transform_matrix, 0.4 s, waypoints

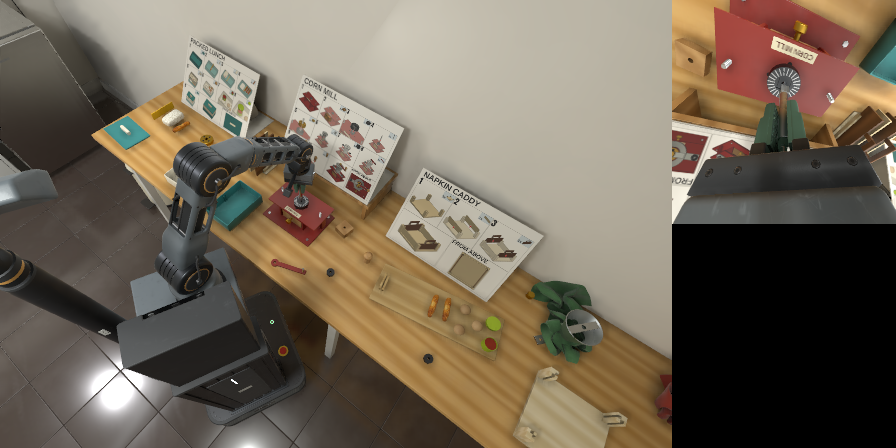R 246 -418 170, 1 -1 -100, 54 84 0, 11. Base. Camera -450 -164 1121, 45 -27 -85, -43 -90 5
matrix: -0.839 0.545 0.007 0.246 0.545 0.839 -0.007 -0.418 -0.010 -0.002 -1.000 0.170; gripper: 0.011
base: 0.000 0.000 0.000

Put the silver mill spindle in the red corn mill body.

matrix: -0.839 0.545 0.008 0.246 0.545 0.839 -0.010 -0.418 -0.013 -0.004 -1.000 0.168; gripper: 0.000
